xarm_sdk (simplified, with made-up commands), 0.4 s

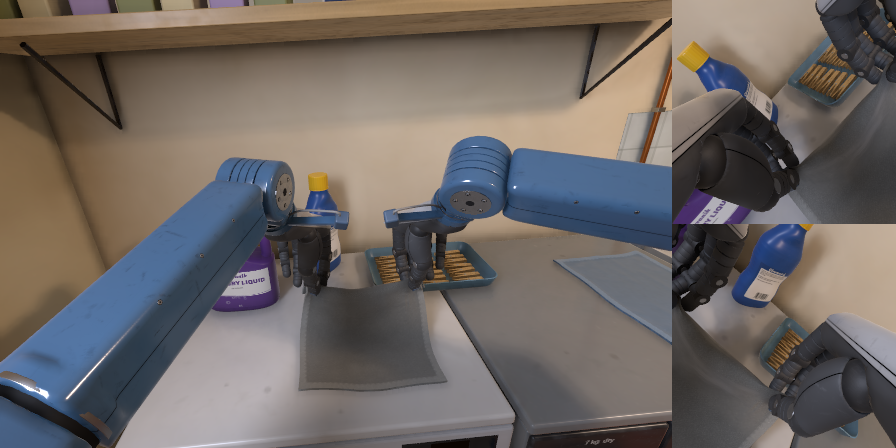R 743 93 112, 7 -1 -100, 99 14 7, 0, tips 23 58 175, 30 80 178, 5 77 177, -18 72 173, -39 76 155. L 754 284 111, 6 0 -100, -95 30 -5, 0, tips 23 -59 175, 31 -80 178, 5 -76 177, -17 -73 173, -39 -75 155. Camera 206 256 471, 92 -4 -39, -6 -100 -6
right.set_servo_cartesian([743.0, 92.9, 112.1, 176.1, 1.3, 98.2])
right.set_gripper_position(0)
right.move_thumb(22.7, 58.2, 174.8)
right.move_index(30.5, 79.5, 178.3)
right.move_middle(5.3, 76.7, 177.1)
right.move_ring(-17.6, 72.4, 172.8)
right.move_little(-39.5, 75.5, 155.3)
left.set_servo_cartesian([754.3, 283.6, 111.1, -176.9, 0.9, -107.4])
left.set_gripper_position(0)
left.move_thumb(23.1, -59.4, 174.8)
left.move_index(31.5, -80.3, 178.3)
left.move_middle(5.0, -76.4, 177.2)
left.move_ring(-17.3, -72.6, 172.6)
left.move_little(-39.0, -75.3, 155.3)

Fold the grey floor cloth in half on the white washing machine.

right.set_servo_cartesian([687.8, 96.8, 98.4, 166.3, 3.3, 97.7])
right.move_thumb(24.8, 86.0, 162.8)
right.move_index(28.5, 59.6, 170.3)
right.move_middle(6.7, 69.9, 174.0)
right.move_ring(-17.7, 72.3, 172.8)
right.move_little(-39.4, 75.5, 155.3)
left.set_servo_cartesian([699.5, 289.4, 96.4, -167.2, 3.0, -107.0])
left.move_thumb(25.0, -86.2, 162.9)
left.move_index(29.0, -60.3, 170.3)
left.move_middle(6.3, -69.2, 173.7)
left.move_ring(-17.3, -72.4, 172.6)
left.move_little(-38.6, -75.8, 155.3)
